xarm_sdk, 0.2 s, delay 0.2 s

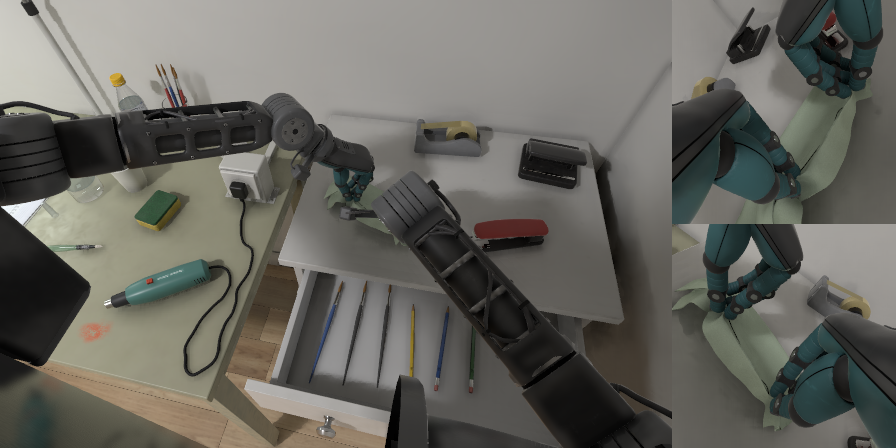R 508 -139 920, 1 1 -100, 100 0 1, 0, tips 15 43 124, 21 55 125, 4 48 126, -12 47 122. L 574 -46 920, 0 0 -100, -46 89 0, 0, tips 15 -37 126, 21 -50 126, 4 -51 126, -13 -47 122. Base. Camera 70 -158 1523, 57 17 -80, 22 -97 -5
right.set_servo_cartesian([508.0, -139.1, 919.8, 179.7, -0.3, 89.8])
right.set_gripper_position(0)
right.move_thumb(15.3, 42.6, 124.0)
right.move_index(20.8, 55.4, 125.1)
right.move_middle(4.2, 48.0, 125.6)
right.move_ring(-12.5, 47.0, 121.7)
left.set_servo_cartesian([573.6, -46.1, 920.2, 179.8, 0.2, -152.9])
left.set_gripper_position(0)
left.move_thumb(15.1, -37.0, 125.8)
left.move_index(21.5, -50.3, 125.5)
left.move_middle(3.9, -50.8, 126.0)
left.move_ring(-12.7, -47.4, 122.0)
base.move(0.0, 0.0, 0.0)

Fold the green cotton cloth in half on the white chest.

right.set_servo_cartesian([513.3, -140.3, 928.6, 179.7, -0.3, 91.3])
right.set_gripper_position(2)
right.move_thumb(16.6, 56.7, 118.5)
right.move_index(20.2, 47.6, 122.2)
right.move_middle(4.9, 43.3, 123.1)
left.set_servo_cartesian([575.8, -45.3, 929.0, 179.8, 0.1, -150.9])
left.move_thumb(17.0, -57.3, 118.8)
left.move_index(20.3, -41.0, 121.7)
left.move_middle(4.1, -46.0, 123.5)
left.move_ring(-12.7, -47.3, 122.0)
base.move(-0.1, 0.0, 0.0)
